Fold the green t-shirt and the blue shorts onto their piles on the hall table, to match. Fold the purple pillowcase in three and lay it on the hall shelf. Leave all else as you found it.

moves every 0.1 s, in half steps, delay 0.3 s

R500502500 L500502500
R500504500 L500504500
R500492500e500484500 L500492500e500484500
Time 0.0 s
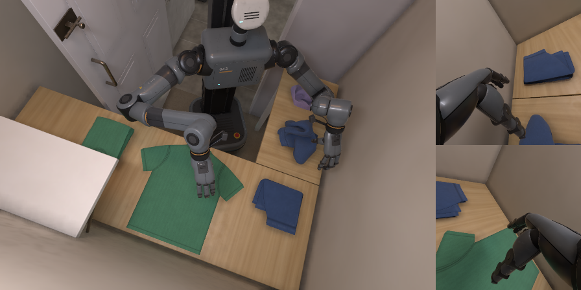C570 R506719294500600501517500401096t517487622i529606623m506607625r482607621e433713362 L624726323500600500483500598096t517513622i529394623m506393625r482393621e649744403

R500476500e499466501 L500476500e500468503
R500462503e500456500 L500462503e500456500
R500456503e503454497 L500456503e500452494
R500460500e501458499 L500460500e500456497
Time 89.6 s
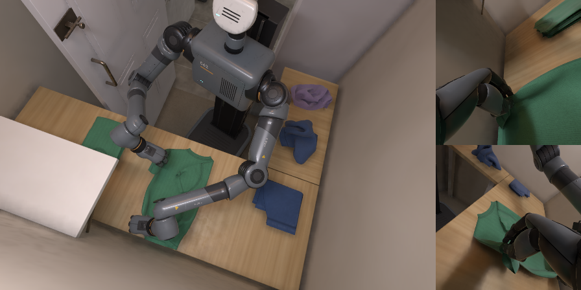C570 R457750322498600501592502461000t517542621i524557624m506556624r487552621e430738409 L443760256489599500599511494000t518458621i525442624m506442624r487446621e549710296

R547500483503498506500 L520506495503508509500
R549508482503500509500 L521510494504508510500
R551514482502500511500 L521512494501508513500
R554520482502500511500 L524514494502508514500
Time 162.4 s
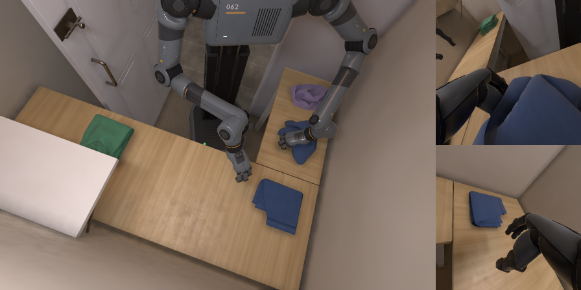C570 R541735309501600500545500411060t517508624i527584625m506585624r484585621e467699394 L608770351502600500599498511000t518457619i525441623m506439623r486440621e652670418

L506512500t501491497i499509498
L507512502m500504499r500501500
L507512502i499510497m500505499r500502500
L507512502t501489496r500502500
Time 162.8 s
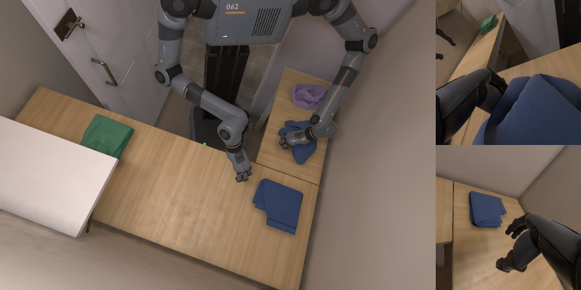C570 R541735309501600500545500411060t517508624i527584625m506585624r484585621e467699394 L608769351502600500599498512000t518457620i525441623m506441624r487443621e652670419

Li499511496m500505498r500502500
Lm500505498
hold
Lr500501500
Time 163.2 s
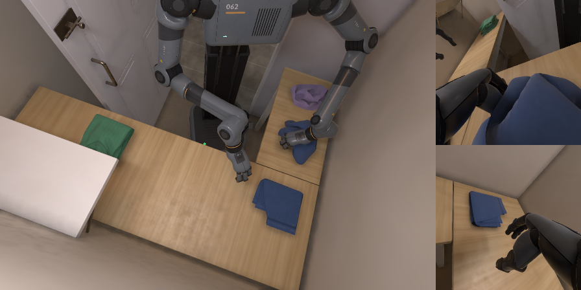C570 R541735309501600500545500411060t517508624i527584625m506585624r484585621e467699394 L609769351502600500599498512000t518457621i525442624m506442624r487445621e652670419

hold
Lt501488495
hold
Ri500501500r500501500
R494510500 L501506499
R487510498 L499496499
R476512498500502500500 L495478494m500506498
R463514499500504500500t500499500m500501500 L490464493
R450516500500504500500 L486452488499498501500
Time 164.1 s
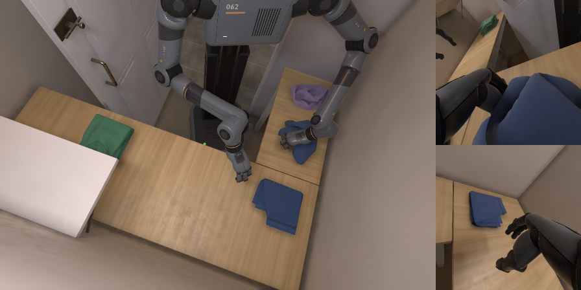C570 R540735309501600500545500411060t517508624i527585625m506585624r484585621e467699394 L609769351502600500599498512000t518457621i525442624m506442624r487447621e652670419

R443514498500504500500i500501500r500501500 L482444487
R436516497500504500500 L481436485i499512496
R431518494500504500500t500499500i500501500m500501500r500501500 L482432484501498501500
R425520496500506500500i500501500r500501500 L482430484
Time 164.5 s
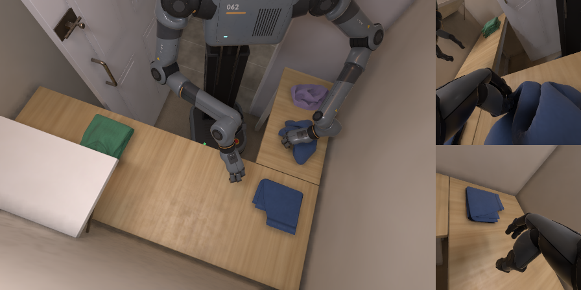C570 R533736309501600500543500410061t517508624i527585625m506586624r484585621e463699397 L607760349502600500599498512000t518457621i525442624m506444624r487447621e655665420

R419516499500506500500t500498500i500501500m500502500r500501500 L481430482500498503500t501487495r500501500
R418516498500506500500i500501500r500501500 L482434484e514464495
R417520496500506500500i500502500r500502500 L483438485500498503500
R415520495500506500500 L482438484500498503500m500505498
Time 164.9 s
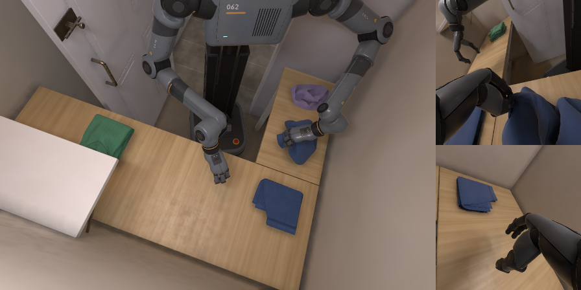C570 R518738308501600500539500408063t517507624i527586625m506586624r484586621e454697402 L603743346501600500599499513000t518457621i524442625m506444624r487447621e658658419

R412520495500506500500t500499500m500501500 L478440485500498503500
R412518495500508500500 L474438484500498503500
R415518497t500498500i500501500m500501500r500501500 L471436484500498506500i499512495m500506497
R421518498500506500500t500499500 L469434485498498507500
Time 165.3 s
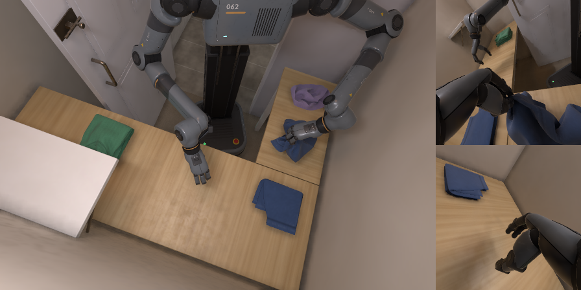C570 R497741307501600500535500406066t517506624i527588625m506588624r484588621e443692409 L599725342499600499599501515000t518457621i524442625m506443624r487448621e661650418

R428518496501506501500t500499500i500501500m500501500 L469434485500496506500
R436518497501506501500 L466432485501496507500
R442516497t500499500r500501500 L465430481500498508500
R451514497500504500500 L465432483498498510500
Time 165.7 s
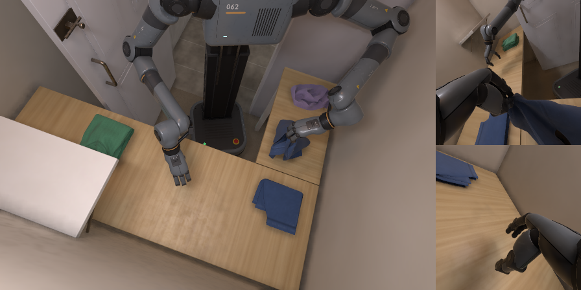C570 R480743306502600500531500405068t517505624i527589625m506589624r484589621e438688412 L593711339496600498599504516000t518457621i524442625m506444624r487448621e662647416

R460514499 L461432485498496510500
R473514501499502501500 L461434485497496508500e497490473
R484512501 L461436485497496508500e497492473
R492508500 L458438482498496510500e494496467
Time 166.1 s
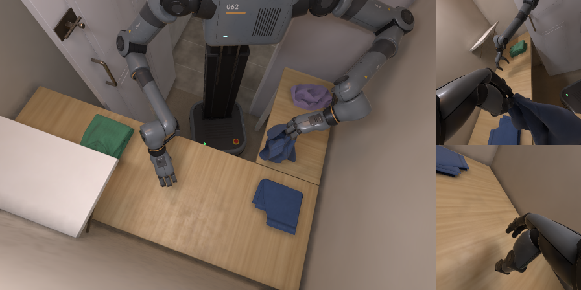C570 R468745305501600501527500404069t517504624i527589625m506589624r484590621e433685413 L585694335491600498598510519000t518457621i524442625m506444624r487448621e662645412

L458444479498496510500
L460448475498496510500
L461452473498496510500
L461456473497494511500
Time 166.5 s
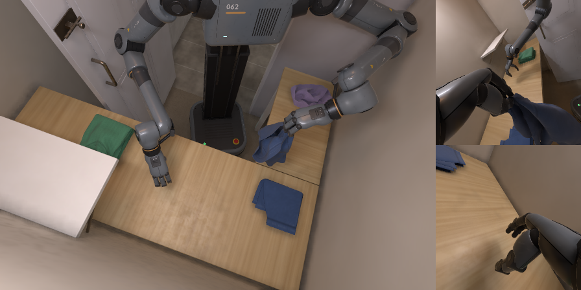C570 R463745306501600500527500404069t517504624i527589625m506589624r484590621e432684414 L576678331484599496596516522000t518457621i524442625m506444624r487448621e661643406

L463464472497494511500
L461470471497494511500
L457472466497492511500
L453474456495488513500
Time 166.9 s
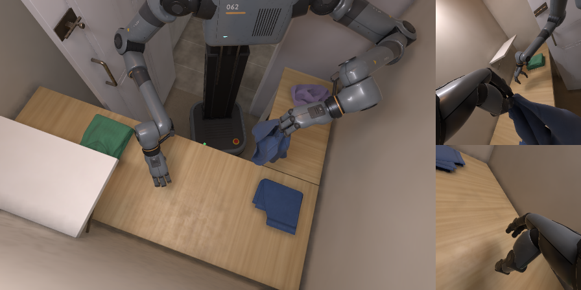C570 R463745305501600500527500404069t517504624i527589625m506589624r484590621e432684414 L567666326477597494594524525000t518457621i524442625m506444624r487448621e658644397

L449476449494484514500
L446474446494482514500
R500508500 L444472443492482515500
L444472440491480517500
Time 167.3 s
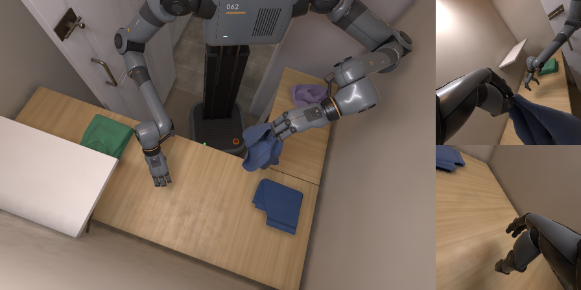C570 R463745305501600500527500404069t517504624i527589625m506589624r484590621e432684414 L557658317470595490590532530000t517457621i524442625m506444624r487448621e654647388

L445474439490478515500
L447476440491478514500
L447478440490478515500
L449480440488478514500
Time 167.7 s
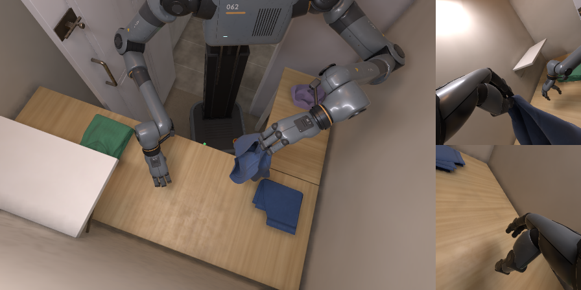C570 R463745305501600500527500404069t517504624i527589625m506589624r484590621e432684414 L543649303461590480579544541000t517457621i524442625m506444624r487448621e644649375

L454484442490480512500
L458488446490482512500
L462490454490482510500
L469492461491484508500t502487495
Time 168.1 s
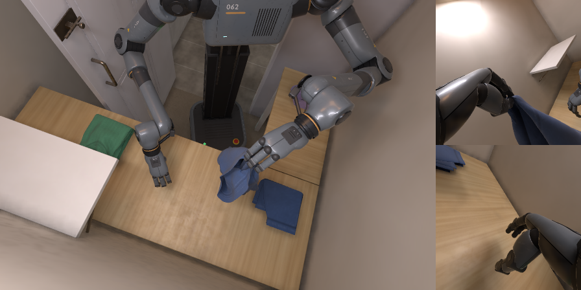C570 R463745305501600500527500404069t517504624i527589625m506589624r484590621e432684414 L531642289456584467567555550000t517456621i524442624m506444624r487448621e633653365

L474496467493488507500
L481502477494490505500
L488504487
hold
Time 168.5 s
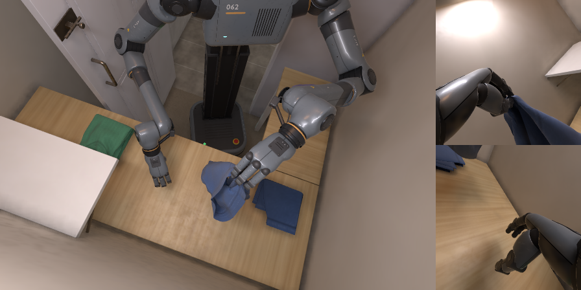C570 R463746305501600500527500404069t517504624i527589625m506589624r484590621e432684414 L524639280455579458558561554000t517456621i524442624m506444624r487448621e624656361

L500506500499498501500
hold
hold
L500508500
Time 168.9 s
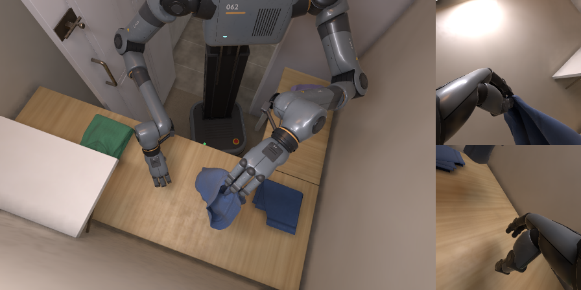C570 R463746305501600500527500404069t517504624i527589625m506589624r484590621e432684414 L520638276455577455554564554000t517456621i524442624m506444624r487448621e620658360

hold
hold
hold
hold
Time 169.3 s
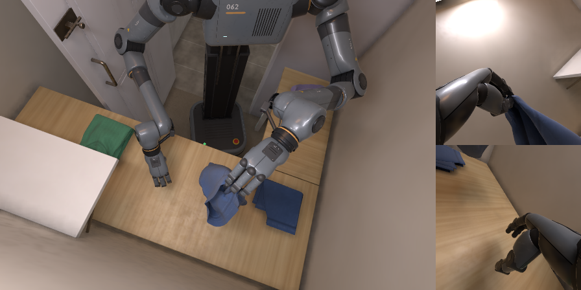C570 R463745305501600500527500404069t517504624i527589625m506589624r484590621e432684414 L521638276455576454553564555000t517456621i524442624m506444624r487448621e619658360

hold
hold
hold
hold
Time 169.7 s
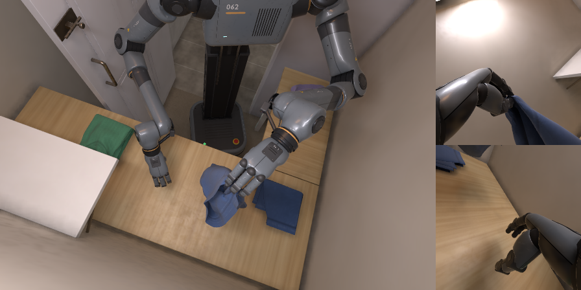C570 R463745305501600500527500404069t517504624i527589625m506589624r484590621e432684414 L521638276455576454554564555000t517456621i524442624m506444624r487448621e619658360

hold
hold
hold
hold
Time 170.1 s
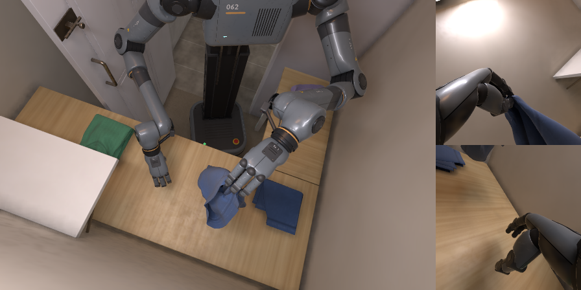C570 R463745305501600500527500404069t517504624i527589625m506589624r484590621e432684414 L521638276455576454554564555000t517456621i524442624m506444624r487448621e619658360

hold
hold
hold
hold
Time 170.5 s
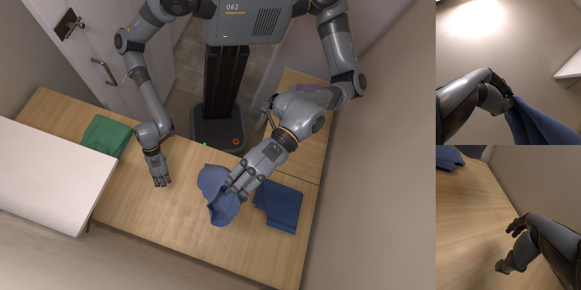C570 R463745305501600500527500404069t517504624i527589625m506589624r484590621e432684414 L521638276455576454554564555000t517456621i524442624m506444624r487448621e619658360

hold
hold
hold
hold
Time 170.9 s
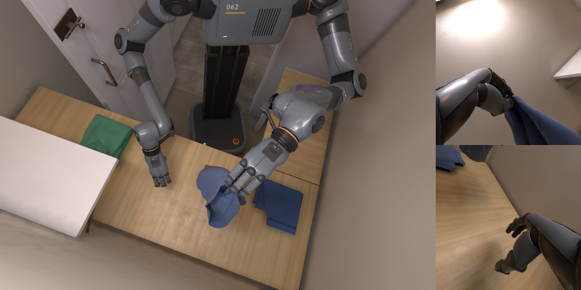C570 R463745305501600500527500404069t517504624i527589625m506589624r484590621e432684414 L521638276455576454554564555000t517456621i524442624m506444624r487448621e619658360

hold
hold
hold
hold
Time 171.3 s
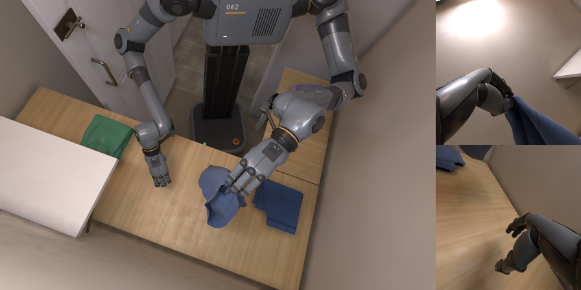C570 R463745305501600500527500404069t517504624i527589625m506589624r484590621e432684414 L521638276455576454554564555000t517456621i524442624m506444624r487448621e619658360

hold
hold
hold
hold
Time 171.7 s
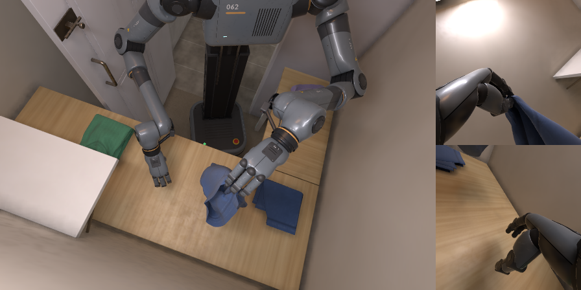C570 R463745305501600500527500404069t517504624i527589625m506589624r484590621e432684414 L521638276455576454554564555000t517456621i524442624m506444624r487448621e619658360

hold
hold
hold
hold
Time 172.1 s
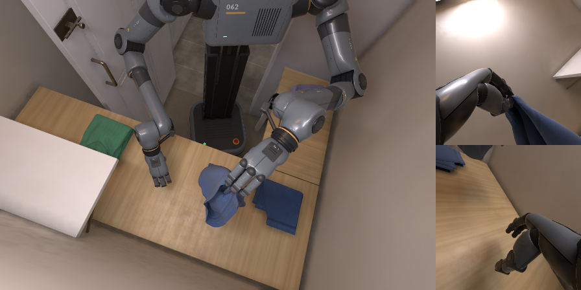C570 R463745305501600500527500404069t517504624i527589625m506589624r484590621e432684414 L521638276455576454554564555000t517456621i524442624m506444624r487448621e619658360

hold
hold
hold
hold
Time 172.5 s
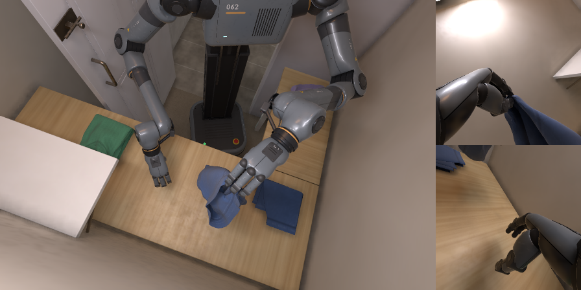C570 R463745305501600500527500404069t517504624i527589625m506589624r484590621e432684414 L521638276455576454554564555000t517456621i524442624m506444624r487448621e619658360

R503502500501500499500 L501506501500502500500
R503496500 L503506503500504500500
R504488499500502497500 L505506506501508499500
R504480499500502494500 L507508507501512499500
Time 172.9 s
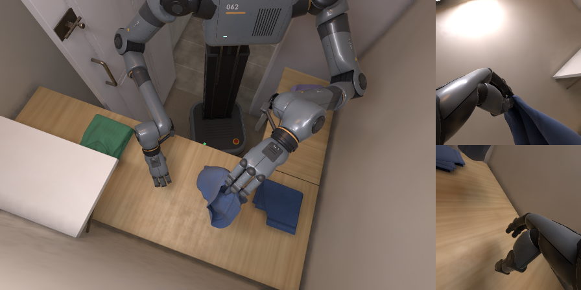C570 R463745305501600500527500404069t517504624i527589625m506589624r484590621e432684414 L521638276455576454554564555000t517456621i524442624m506444624r487448621e619658360

R506470497503502492500 L511508509501516499500
R509464497503502492500 L512508510502520496500
R511458498502502490500 L514508509503522494500
R511454498503502489500 L517508509504524496500
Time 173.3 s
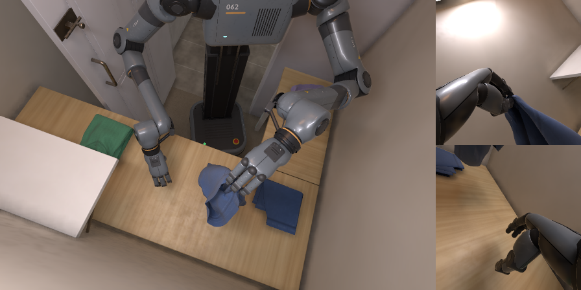C570 R464740305504600501526500403069t517504624i527589625m506589624r484590621e430682413 L522638277452577458558563551000t517456621i524442624m506444624r487448621e623654360

R510452496503502489500 L517506512503526497500
R511448495503502489500 L515506513504526496500
R511448495505502487500 L515508513503528494500
R511450495503502486500 L517508515503532494500
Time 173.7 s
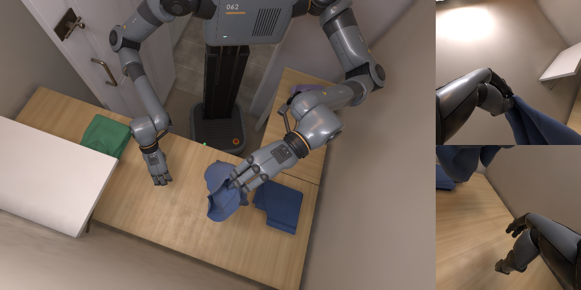C570 R467729304512599503524500403069t517504624i527589625m506589624r484590621e428680412 L525639279449580468568561541000t517456621i524442624m506444624r487448621e629646360

R513452493503502486500 L517508515503532494500
R511452495503502486500 L517508515503532494500
R513456496503502486500 L517510515502532493500
R513464496505500487500 L515510513502530493500
